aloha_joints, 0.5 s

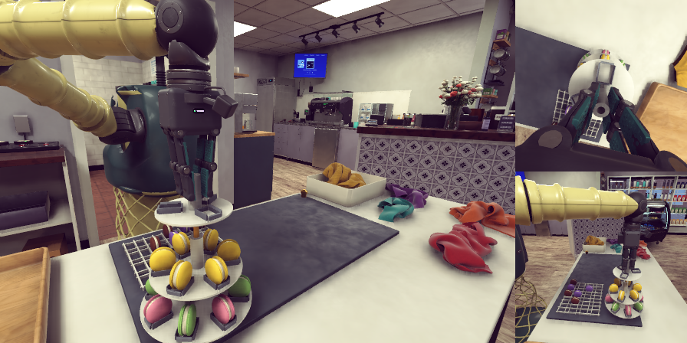R joints 121 44 60 80 113 88 38, 852 -356 1059, 0 0 -100, -14 -99 0, 17. Torso joints 556. Camera 1190 -568 1180, -66 71 -24, 73 68 2
[2.120, 0.771, 1.054, 1.392, 1.968, 1.531, 0.656, 0.15, 0.556]

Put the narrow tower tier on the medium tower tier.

[2.066, 0.790, 1.060, 1.423, 1.933, 1.483, 0.673, 0.00, 0.557]
